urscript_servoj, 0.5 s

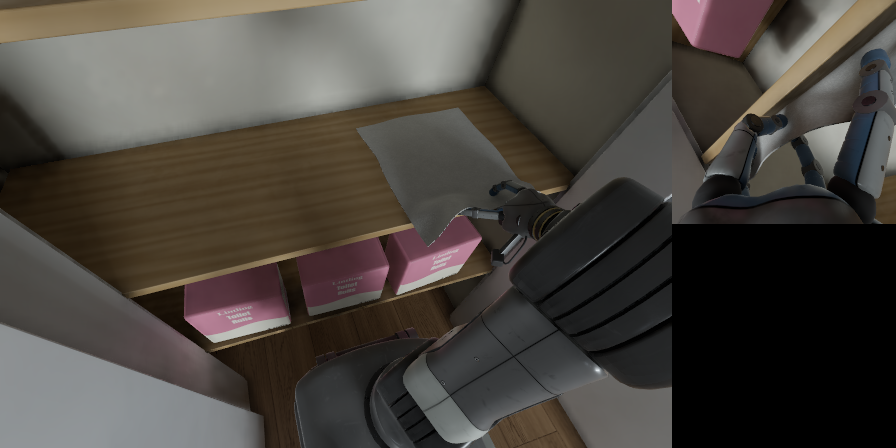R joints 72 5 132 82 51 -130, 294 -275 875, 84 -10 -54, 54 0 84, 1, tips 0 -4 121, 90 0 113, 0 10 123, -59 0 123. Torso joints 32. Camera 10 128 1338, 55 -16 -82, -28 -96 0
servoj([1.2553, 0.0860, 2.3046, 1.4290, 0.8867, -2.2766])
rq_move(254)
set_thumb([0.000, -0.004, 0.121])
set_index([0.090, 0.000, 0.113])
set_middle([0.000, 0.010, 0.123])
set_ring([-0.059, 0.000, 0.123])
set_torso([0.032])

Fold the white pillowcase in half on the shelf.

servoj([1.0554, 0.0231, 2.1431, 1.0251, 0.6903, -1.7428])
rq_move(255)
set_thumb([0.000, -0.003, 0.120])
set_middle([0.000, 0.000, 0.117])
set_ring([-0.060, 0.000, 0.123])
